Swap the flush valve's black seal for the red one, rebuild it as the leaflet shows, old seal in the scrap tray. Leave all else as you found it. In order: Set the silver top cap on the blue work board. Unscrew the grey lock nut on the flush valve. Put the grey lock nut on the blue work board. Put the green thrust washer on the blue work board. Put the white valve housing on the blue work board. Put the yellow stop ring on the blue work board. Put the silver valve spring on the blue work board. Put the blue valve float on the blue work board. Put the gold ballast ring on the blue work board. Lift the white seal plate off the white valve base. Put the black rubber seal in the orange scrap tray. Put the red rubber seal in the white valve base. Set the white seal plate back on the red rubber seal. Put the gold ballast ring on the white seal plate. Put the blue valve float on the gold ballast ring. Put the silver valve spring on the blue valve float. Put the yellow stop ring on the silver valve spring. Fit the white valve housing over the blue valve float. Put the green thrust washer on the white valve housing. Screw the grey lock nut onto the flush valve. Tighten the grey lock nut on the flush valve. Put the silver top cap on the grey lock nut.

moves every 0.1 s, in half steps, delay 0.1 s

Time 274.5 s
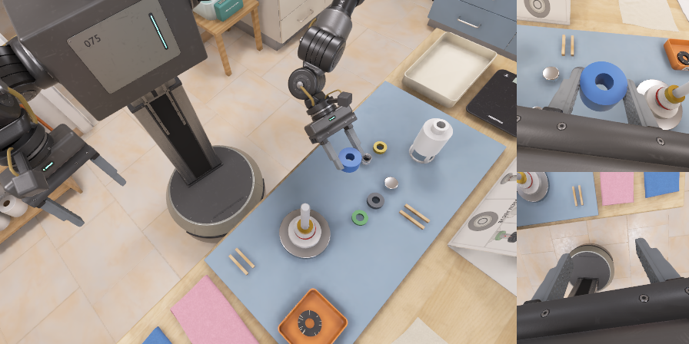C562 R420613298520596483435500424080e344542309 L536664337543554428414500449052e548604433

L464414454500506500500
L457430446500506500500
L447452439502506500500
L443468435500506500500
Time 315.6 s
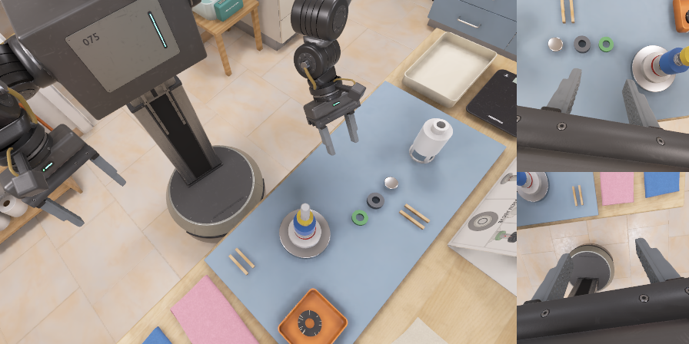C562 R420613298520596483435500424080e344542309 L536660348525584453412500453054e546586434

L583498563526494514500
L585502561526494514500
L583502559526494514500
L583500559526494514500
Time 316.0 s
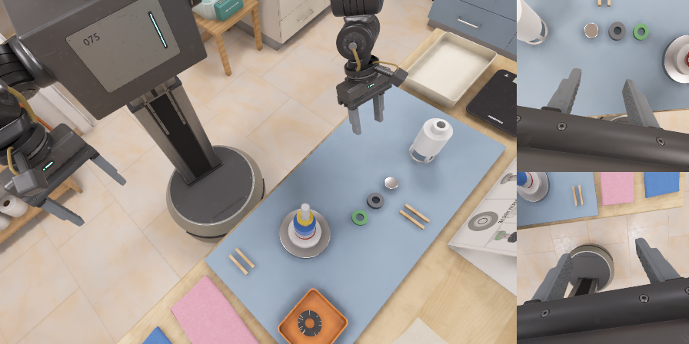C562 R420613298520596483435500424080e344541309 L552659360517593468414499450054e547586442

L581500561524494514500e494480496
L581500559524494514500e490470484
L581498557524494512500
L579498555524496512500
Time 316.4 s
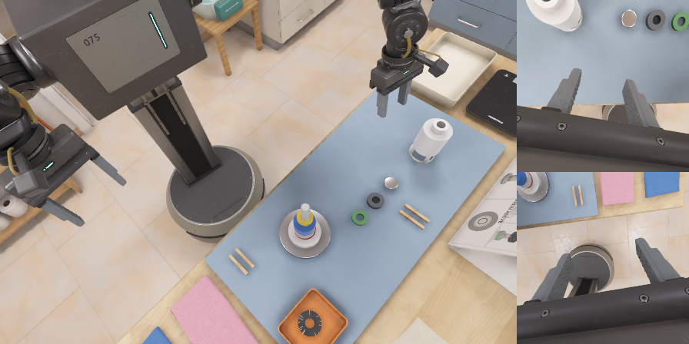C562 R420613298520596483435500424080e344541309 L568659372508598484416498446054e545582439

L574498551522496512500
L558498541518496508500
L540498526514496506500
L518500514
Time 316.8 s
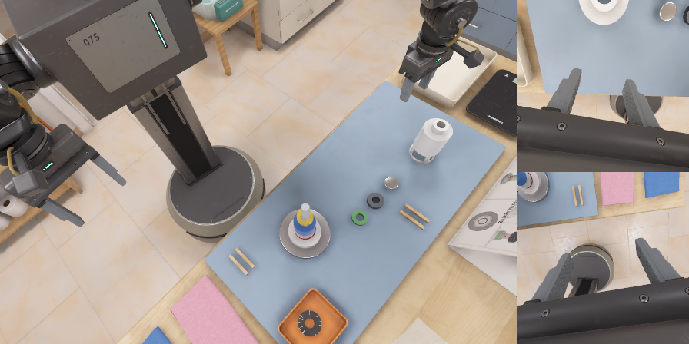C562 R420613298520596483435500424080e344541309 L581659381501600497417499444054e544582430

hold
L500500502
hold
hold
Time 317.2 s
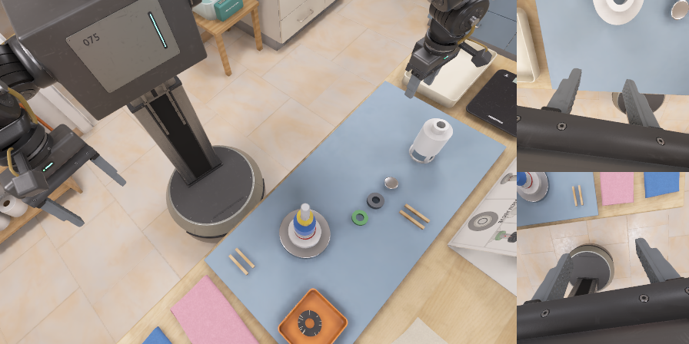C562 R420613298520596483435500424080e344541309 L582659382500600500418500443054e544582429

hold
B501500500
B510500500
B524500500
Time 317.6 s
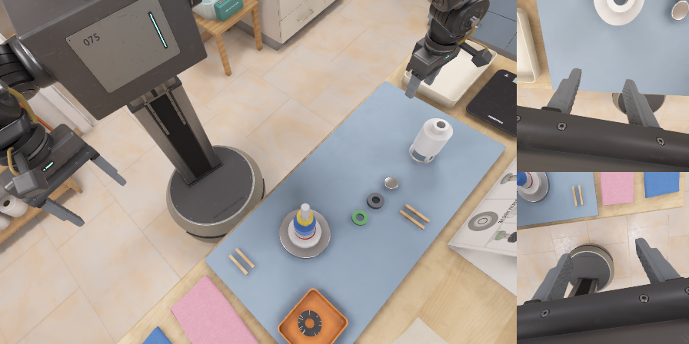C562 R420613298520596483435500424080e344541308 L583659382500600500418500443054e544582428

B539500500
B546500499
B545500499
B535500499
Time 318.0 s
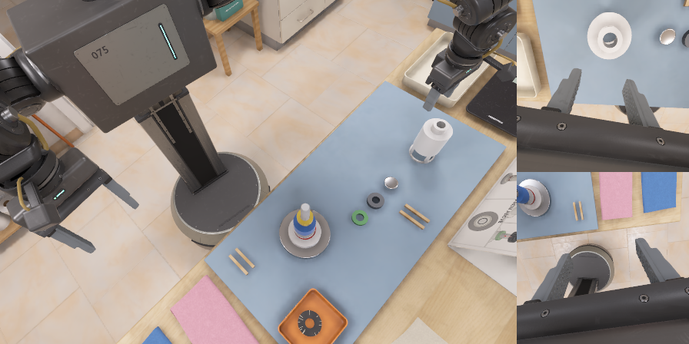C562 R432614282520597483435500424080e354542293 L594660366500600500418500443054e554582413

B520500500
hold
hold
hold
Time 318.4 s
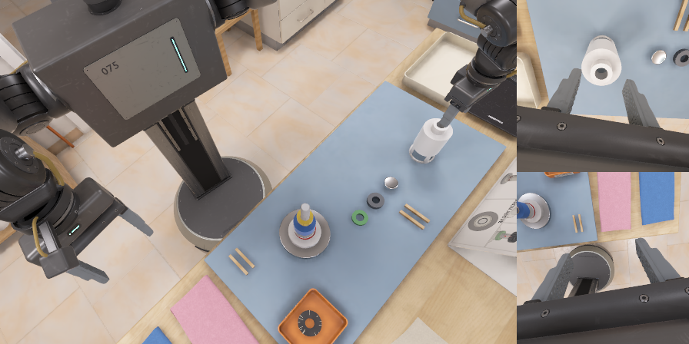C562 R434613278520597483435500424080e356541290 L597659362500600500418500443054e557581411

hold
hold
hold
hold
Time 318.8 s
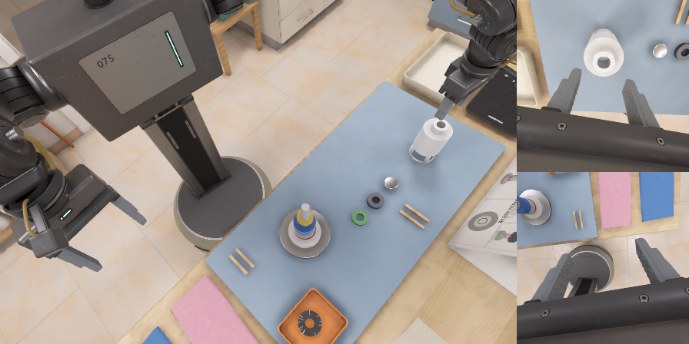C562 R434613278520597483435500424080e357542289 L596659362500600500418500443054e557582409

hold
hold
hold
L500514496
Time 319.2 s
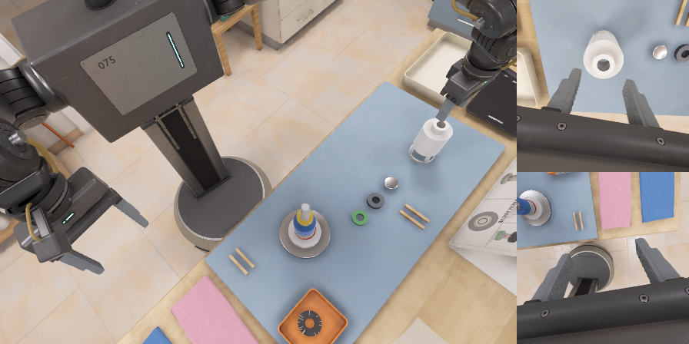C562 R433612280520596483435500424080e357541289 L595658364500600500418500443054e557582409

L502530494500500500503
L500538496
L500534502
L498530502500500500495
